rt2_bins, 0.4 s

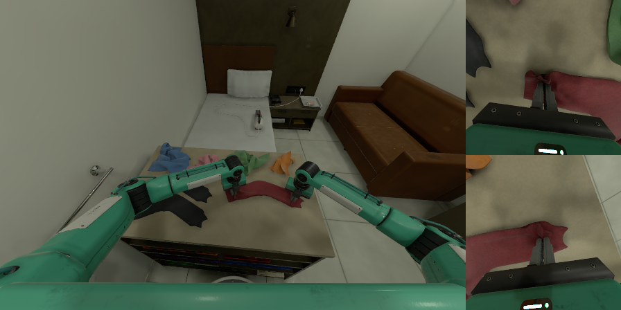R 529 -301 816, 0 0 -100, -48 -88 0, 3. L 562 -4 818, 0 0 -100, 31 -95 0, 4. Base. Head 0 45. Camera 137 -2 1518, 71 0 -71, 0 -100 0

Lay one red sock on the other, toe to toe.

0 127 127 128 128 127 128 215 127 129 128 128 128 128 212 128 128 128 128 128
